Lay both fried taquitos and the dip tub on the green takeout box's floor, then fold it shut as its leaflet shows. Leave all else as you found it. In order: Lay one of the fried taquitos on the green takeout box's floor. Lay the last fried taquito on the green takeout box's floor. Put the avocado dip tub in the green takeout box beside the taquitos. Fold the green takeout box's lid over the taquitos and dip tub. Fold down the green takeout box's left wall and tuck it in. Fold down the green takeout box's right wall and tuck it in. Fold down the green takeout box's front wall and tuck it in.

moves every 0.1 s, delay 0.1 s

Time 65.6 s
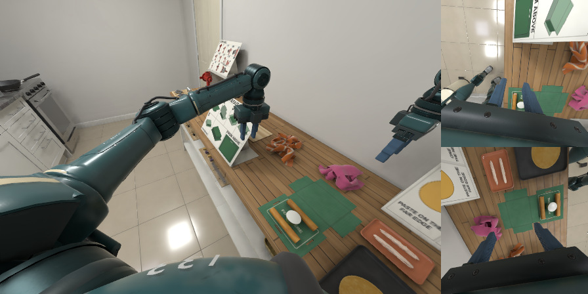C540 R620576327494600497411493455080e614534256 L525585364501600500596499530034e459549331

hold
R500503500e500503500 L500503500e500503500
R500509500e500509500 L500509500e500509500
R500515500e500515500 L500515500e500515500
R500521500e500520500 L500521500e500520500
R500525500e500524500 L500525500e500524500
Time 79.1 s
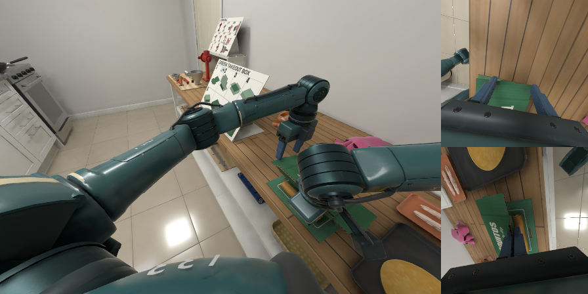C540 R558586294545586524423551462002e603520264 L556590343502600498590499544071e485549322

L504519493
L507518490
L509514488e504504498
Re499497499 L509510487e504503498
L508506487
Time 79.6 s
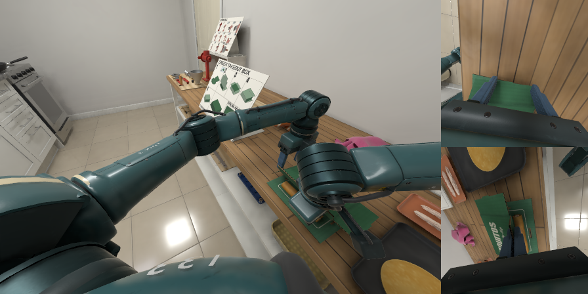C540 R558586294546586523423551462002e603520264 L559596339501600498590500544070e486552321

L506505487
R500500501 L504509490
L503512493
L503514495
L503514496
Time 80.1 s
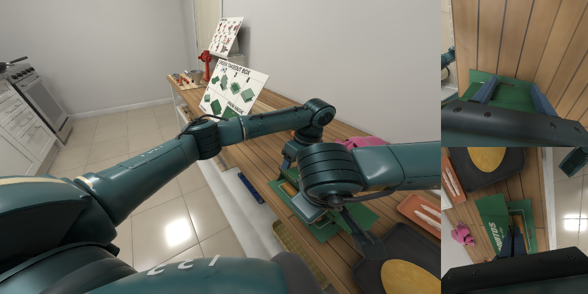C540 R558586293546586522423551462002e603519264 L561601335501600498590499544070e487555320

L502514497
L502513497
L502509497
hold
hold
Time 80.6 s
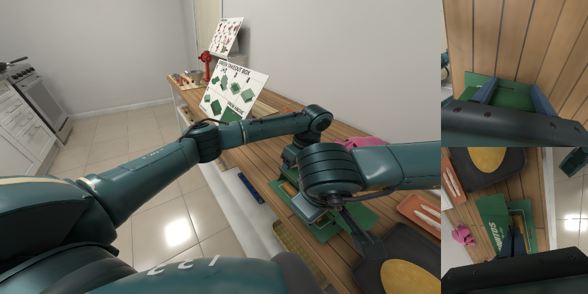C540 R558586293546586522423551462002e603519264 L561603335502600499590499543070e487557320

hold
R499504501500500501500
R499508500500501501500
R498511500 L502508498
R498510501 L501506498
R499507503 L502501498501499501500
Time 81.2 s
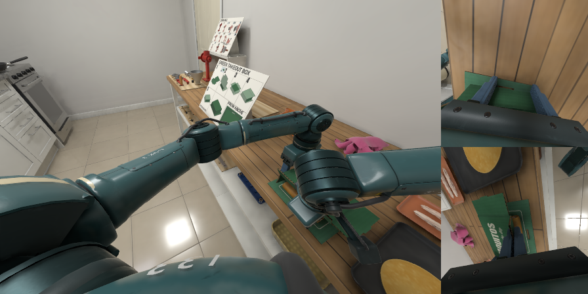C540 R557589293546586523422551463002e603521265 L561603335501600499590499543070e487557320

R499504503 L502498498502500501500
L502502497
R499503503 L501507496
R499506503 L501508496
R498509503
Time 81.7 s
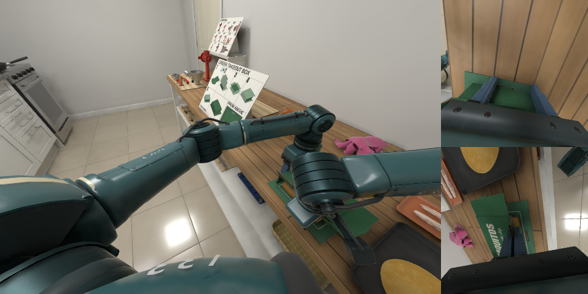C540 R557590293546586522422551464002e602521266 L561603335501600501590499543070e487557320

L501508496
hold
L501508496500499501500
hold
hold
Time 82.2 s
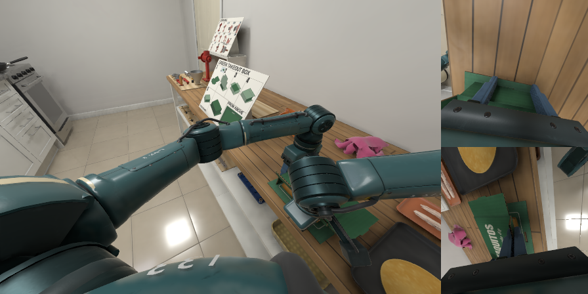C540 R557592293546586522422551464002e602522267 L561603335500600501590499543070e488557320

R499504504
R499506504
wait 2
R499506504
R499505504
R499504504
R499503504499500502540
R499503504499500501540 L500509497
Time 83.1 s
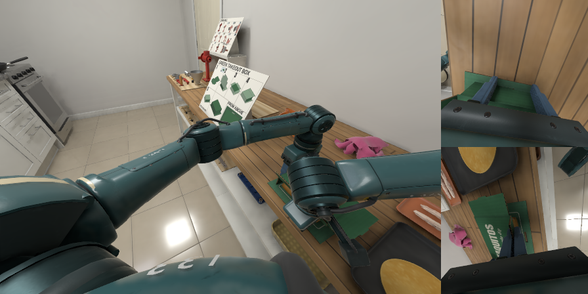C540 R557592293547586522422552464002e601523267 L561603335500600501590499543070e488557320

R502501497499500501540 L500509498
R508497485500500501537
R513495475499500502521
R517494469498500504500
R523494473497500508487
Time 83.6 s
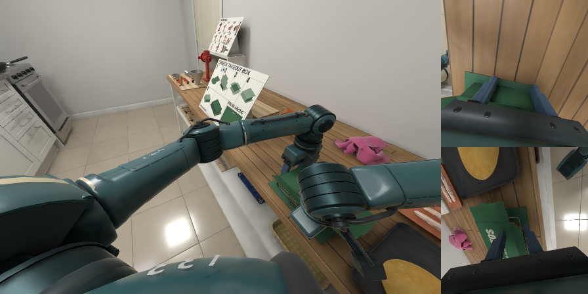C540 R560591286544587521421549463045e608522260 L561603334501600501590499543070e488557320

R531494485496500513500
R535496497495501515485
R535500505496501513500e528511443
R526506506497500508500
R513511504498500504500
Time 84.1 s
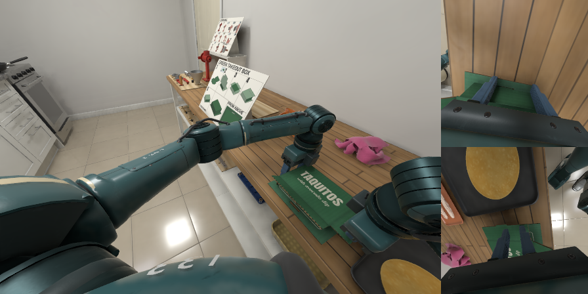C540 R576589281524596515412529461022e625527232 L561603334501600501590499543070e488557320

R503515502
R500516502
R499517503
R498517504
R498516506
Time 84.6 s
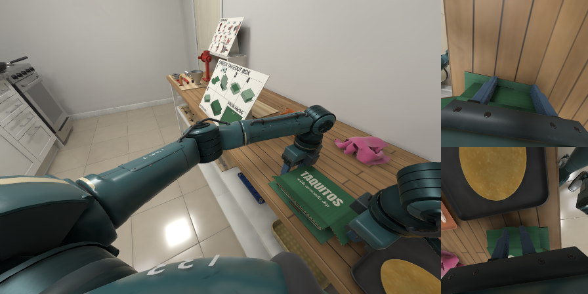C540 R577596283522596514412526461021e626531234 L561603334501600501590499543070e488557320

R497512508
R496507509
R496503509
R495500508
R494498509
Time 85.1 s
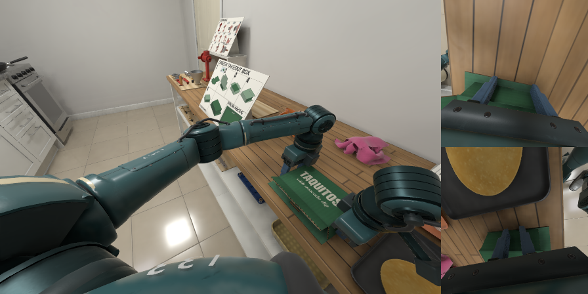C540 R575600286523596513412526461021e624532239 L561603335500600501590499543070e488557320

R493497510
R493497510501500500500
R494498510
hold
R497500506502500501500
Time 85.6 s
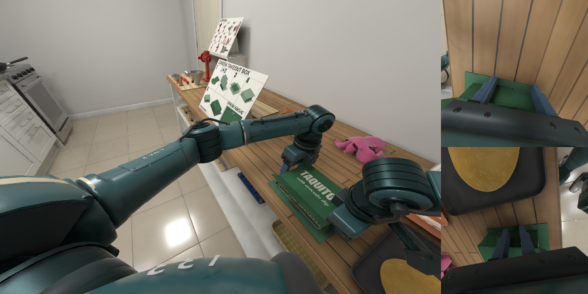C540 R573599288524596511412527460021e622531242 L561603335501600501591499542070e488557320

hold
hold
R498503504500500500500
R497505504499500500500
R497508504499500500500
R498510505
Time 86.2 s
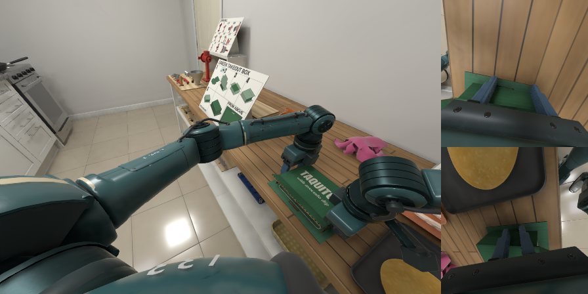C540 R573599288524596511413527460021e622531243 L561603335501600501591499542070e488557320

R498511505500501500500
R498510506
R498508506
hold
hold
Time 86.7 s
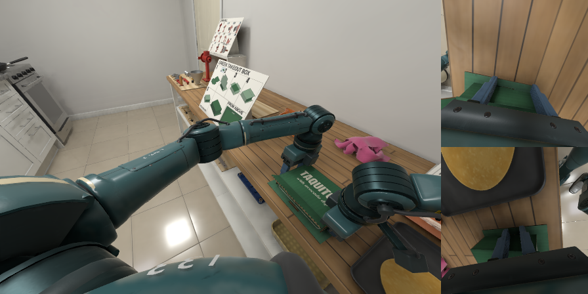C540 R573603288525596510412527460022e621533245 L561603335501600501591499542070e488557320

hold
R500503502
R500500499500500500509
R498485497
R495469496500500499521e498480498
R493460498502500495500e492473505
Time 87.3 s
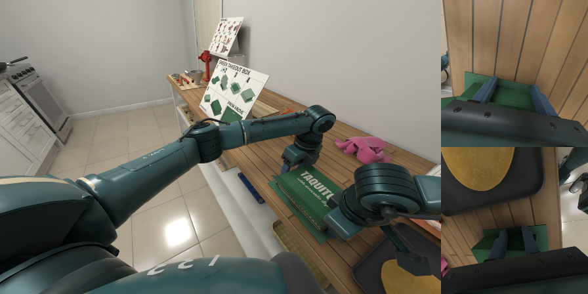C540 R572598287525596511412527460035e621529243 L561603334501600501591499542070e488557320

R490461501504500491520e485472515
R483467507506500487500
R476475512507500485508
R473488518507500485500e454477545
R474500521507500486500e449477541
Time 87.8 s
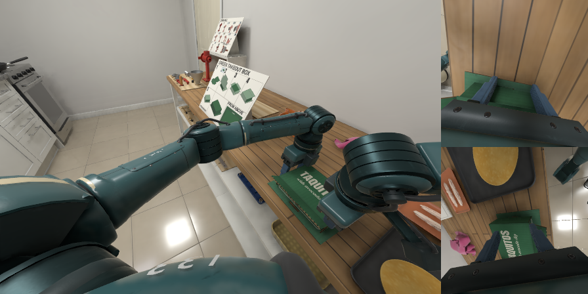C540 R563581290543588520420548464062e606516259 L561604335500600501591499542070e488557320

R481510513505500491500e461487529
R488516502
R495519498
R497519499
R501518500
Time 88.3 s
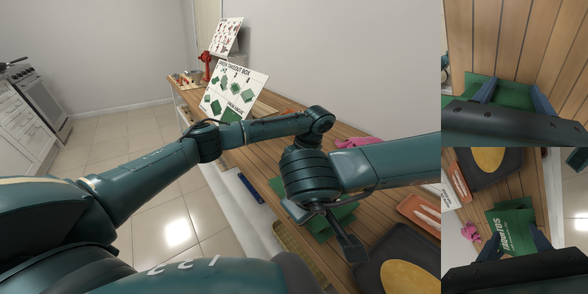C540 R556587294553581525426559467061e595515269 L561604335501600501591499543070e488557320

R504517502
R507516503
R509514504
R510510505
R511507505
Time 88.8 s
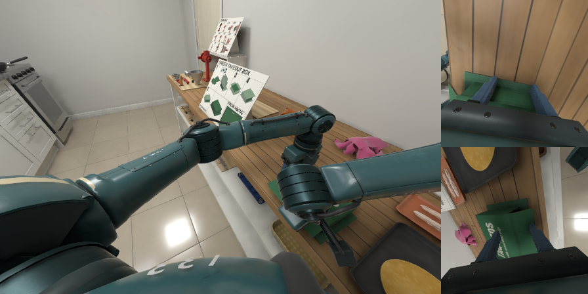C540 R558594295552582525426558467061e597519269 L561604335501600501591499543070e488557320

R512504505
R513502506
R513501507
R512500507
R509500506
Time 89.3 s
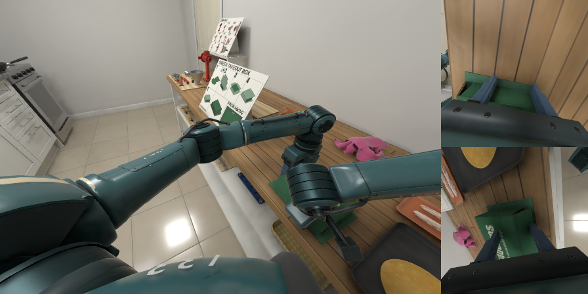C540 R562596296552582524425557466063e600519267 L561604335501600501590499544070e488557320

hold
hold
hold
R504500503
hold
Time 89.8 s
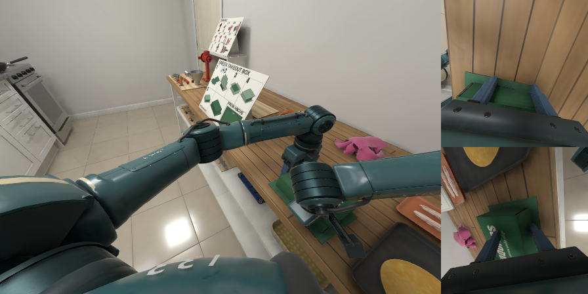C540 R563596297552582524425557466063e601519266 L561604335500600501590499544070e488557320

R503502503
R503504502
R503506502
R503507501
R503506502
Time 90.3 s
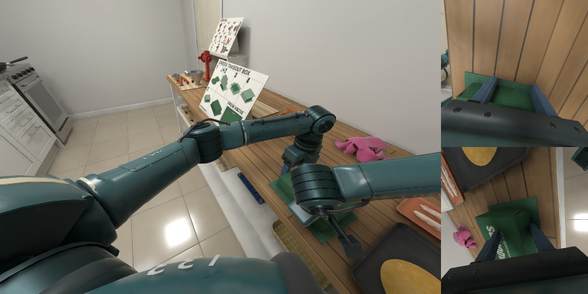C540 R564597297552582524425557466062e601520267 L561604335501600501590499544070e488557320

hold
hold
R503503502
R503501502
R502501502
hold
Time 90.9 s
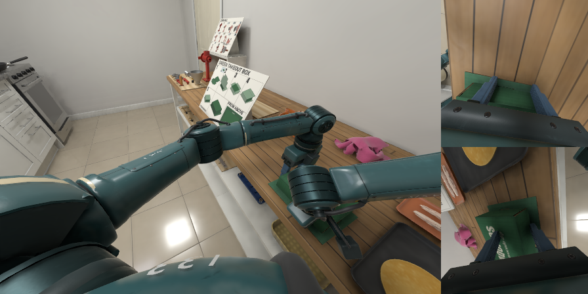C540 R564597297553581525426558467063e600520267 L561604335500600501590499544070e488557320

hold
R501500501
R501499501
R500498501
R500499500
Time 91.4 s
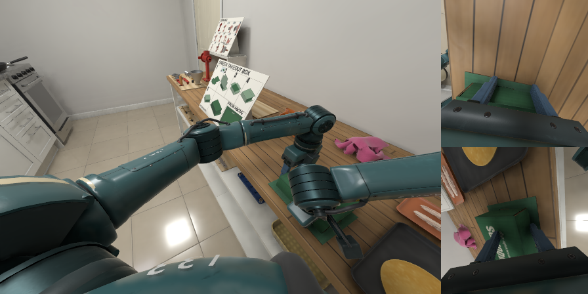C540 R563597297552582524426558466063e600520267 L561604334500600501590499544070e488557320

hold
hold
hold
R501502501
R501503501
R501505502
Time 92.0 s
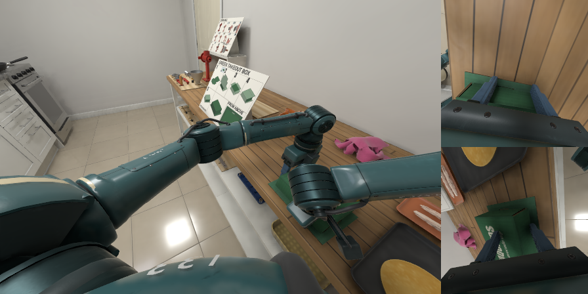C540 R563597297552582524426558467063e600520267 L561604335501600501590499544070e488557320

R502507502
hold
R502506502
hold
hold
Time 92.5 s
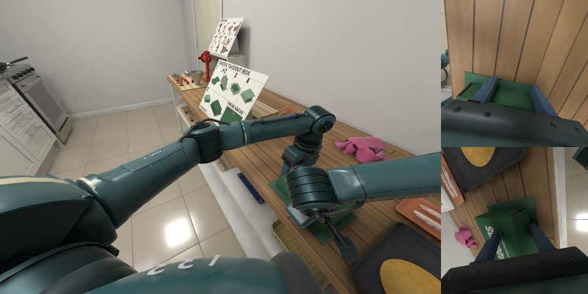C540 R563597297553581525426559467063e600520268 L561604335501600501590499544070e488557320

R503505502
R504505503
R505505503
hold
R505506503
R505507503
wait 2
R505505502
R504503502
R504500502
